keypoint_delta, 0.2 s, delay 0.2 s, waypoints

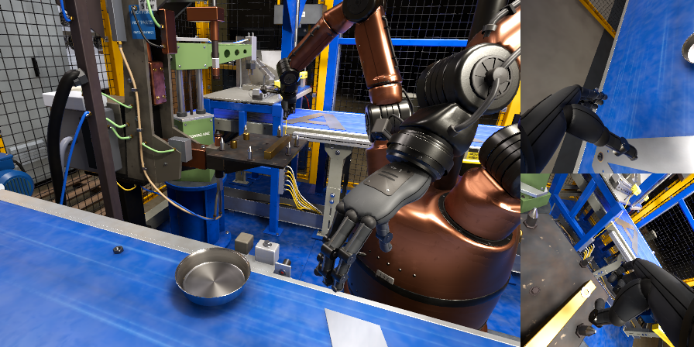R 107 274 1218, 0 100 0, 24 0 97, 20, tips 13 17 90, 14 63 91, 5 36 62, -8 34 55. L 115 224 295, 0 100 0, 86 0 50, 81, tips 13 10 103, 18 -89 104, 3 -89 105, -11 -90 102. Camera 463, 1 38 92, 100 -2 0

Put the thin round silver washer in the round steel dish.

R506507513498499506503499495t500500500i499499500m500500500r500500501 L500499500
